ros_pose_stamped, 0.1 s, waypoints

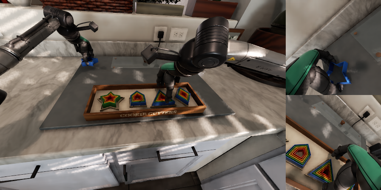R 440 -133 72, 1 0 -100, 100 -6 1, 75, tips 15 2 124, 24 91 126, 7 91 125, -10 40 66, -21 39 59. L 752 184 59, 0 0 -100, -100 6 0, 56, tips 15 -12 124, 25 -84 125, 5 -83 125, -10 -43 56, -22 -42 51. Base. Head -11 31. Camera 164 10 317, 72 -17 -67, -18 -98 6
right_pose: {position: {x: 0.4396, y: -0.1330, z: 0.0719}, orientation: {x: 0.728, y: 0.686, z: 0.004, w: 0.005}}
right_gripper: {position: 0.0747}
right_thumb: {thumb_x: 0.0149, thumb_y: 0.0016, thumb_z: 0.1240}
right_index: {index_x: 0.0238, index_y: 0.0912, index_z: 0.1255}
right_middle: {middle_x: 0.0065, middle_y: 0.0914, middle_z: 0.1252}
right_ring: {ring_x: -0.0098, ring_y: 0.0401, ring_z: 0.0663}
right_little: {little_x: -0.0211, little_y: 0.0387, little_z: 0.0593}
left_pose: {position: {x: 0.7516, y: 0.1839, z: 0.0594}, orientation: {x: -0.685, y: 0.729, z: -0.001, w: 0.001}}
left_gripper: {position: 0.0564}
left_thumb: {thumb_x: 0.0152, thumb_y: -0.0121, thumb_z: 0.1244}
left_index: {index_x: 0.0247, index_y: -0.0841, index_z: 0.1254}
left_middle: {middle_x: 0.0048, middle_y: -0.0830, middle_z: 0.1253}
left_ring: {ring_x: -0.0100, ring_y: -0.0435, ring_z: 0.0557}
left_little: {little_x: -0.0221, little_y: -0.0420, little_z: 0.0509}
base: {forward: 0.0000, left: 0.0000, turn_left: 0.000}
head: {pan: -0.185, tilt: 0.550}

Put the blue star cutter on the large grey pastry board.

right_pose: {position: {x: 0.4399, y: -0.1325, z: 0.0674}, orientation: {x: 0.729, y: 0.684, z: 0.006, w: 0.006}}
right_thumb: {thumb_x: 0.0150, thumb_y: 0.0023, thumb_z: 0.1239}
right_index: {index_x: 0.0237, index_y: 0.0911, index_z: 0.1255}
right_middle: {middle_x: 0.0065, middle_y: 0.0911, middle_z: 0.1252}
right_ring: {ring_x: -0.0100, ring_y: 0.0403, ring_z: 0.0659}
right_little: {little_x: -0.0209, little_y: 0.0386, little_z: 0.0592}
left_pose: {position: {x: 0.7513, y: 0.1836, z: 0.0551}, orientation: {x: -0.687, y: 0.726, z: 0.005, w: 0.002}}
left_gripper: {position: 0.0422}
left_thumb: {thumb_x: 0.0160, thumb_y: -0.0313, thumb_z: 0.1215}
left_index: {index_x: 0.0222, index_y: -0.0730, index_z: 0.1244}
left_middle: {middle_x: 0.0060, middle_y: -0.0733, middle_z: 0.1233}
left_ring: {ring_x: -0.0101, ring_y: -0.0437, ring_z: 0.0554}
left_little: {little_x: -0.0217, little_y: -0.0421, little_z: 0.0510}
base: {forward: 0.0003, left: 0.0000, turn_left: 0.001}
head: {pan: -0.168, tilt: 0.545}
